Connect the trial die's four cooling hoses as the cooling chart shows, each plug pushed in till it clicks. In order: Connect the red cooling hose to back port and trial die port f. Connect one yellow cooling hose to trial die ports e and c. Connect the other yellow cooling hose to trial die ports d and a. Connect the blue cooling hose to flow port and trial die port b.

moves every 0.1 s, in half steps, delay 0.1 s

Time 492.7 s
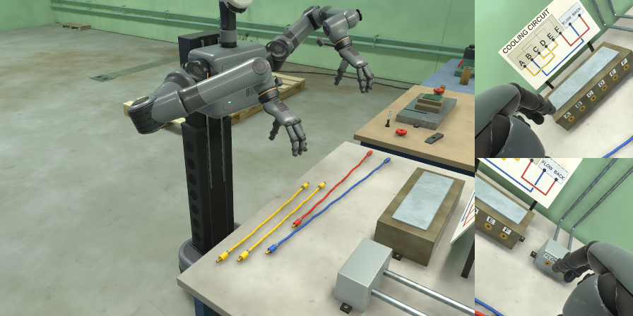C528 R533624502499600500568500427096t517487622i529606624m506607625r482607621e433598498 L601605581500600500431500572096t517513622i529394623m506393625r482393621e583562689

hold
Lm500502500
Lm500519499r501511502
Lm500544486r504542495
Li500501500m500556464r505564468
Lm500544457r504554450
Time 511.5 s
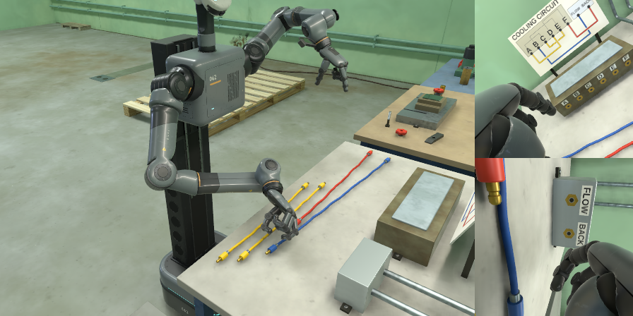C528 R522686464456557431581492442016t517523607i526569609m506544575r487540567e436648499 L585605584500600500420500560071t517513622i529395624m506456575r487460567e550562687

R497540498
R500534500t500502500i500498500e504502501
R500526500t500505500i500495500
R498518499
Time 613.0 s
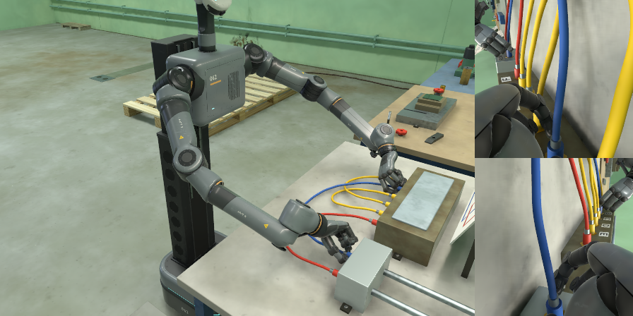C528 R573685445558567454557508582015t518524608i526566609m506544565r487542558e461633488 L643684529559562449570493571015t518477608i526435609m506456565r487458558e577622630

R480448515t499491500i501510500m500500506r500499506 L479450517t500509500i501490500m500500506r500501505
R467436525t499486507i501514507m500500505 L468436528t499514508i501485506m500500505r500501505
R454428535i501512508m500499505r500500503 L459430536i501488508m500500504
R452428538 L455430538i501492507r500500503
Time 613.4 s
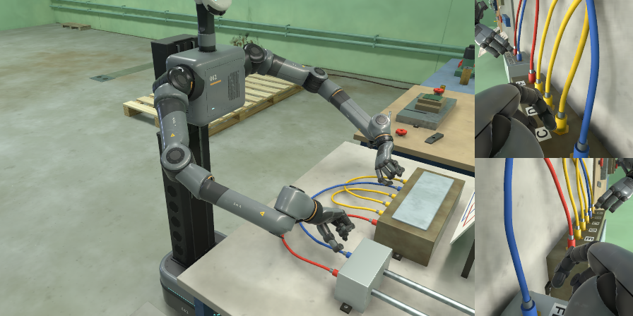C528 R568673450558567453557508582032t517514611i527579613m506544573r487541565e447627482 L637672534559563449570492571032t517487612i527421612m506456573r487459565e580612644

R454436535t500497502e438472484 L454438535
R466452527t500499501 L466456527r500500501
R479470517t500499501 L480472515
R492486507 L492486507
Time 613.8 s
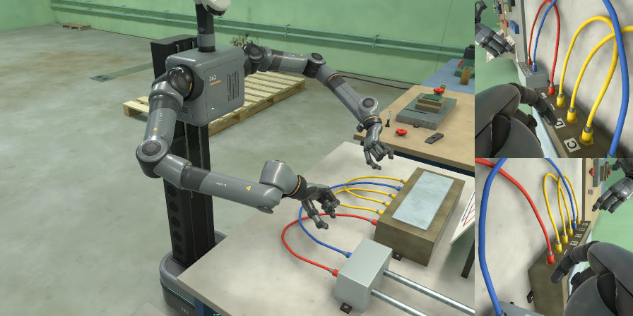C528 R559661457558567453556508582038t517509615i527584617m506544575r487540567e437622480 L629661541559562449570492571039t517492616i527416617m506456574r487459567e579604655

hold
hold
hold
hold
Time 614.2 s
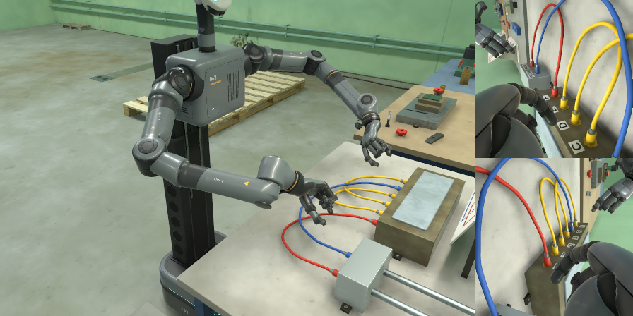C528 R559660457558567454556508582039t517508616i527584617m506544575r487540567e437622479 L628660541559563449570492571039t517491616i527416617m506456574r487459567e579603655

hold
hold
hold
hold
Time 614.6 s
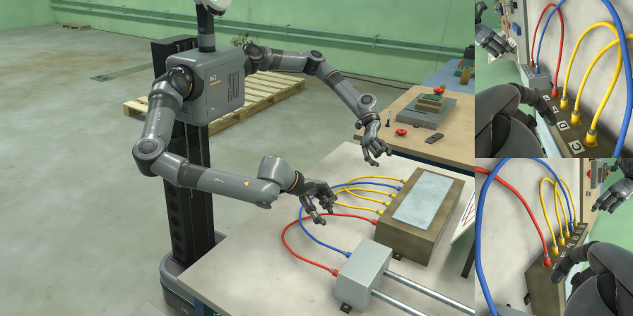C528 R559660457558567454556508582039t517508616i527584617m506544575r487540567e437622479 L628660541559563448570492571039t517492616i527416617m506456574r487459567e579603655

hold
hold
hold
hold
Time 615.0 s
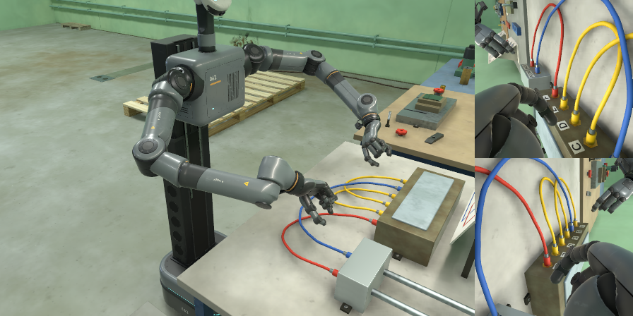C528 R559660457558567454556508582039t517508616i527584617m506544575r487540567e437622479 L628660541559563449570492571039t517492616i527416617m506456574r487459567e579603655

done
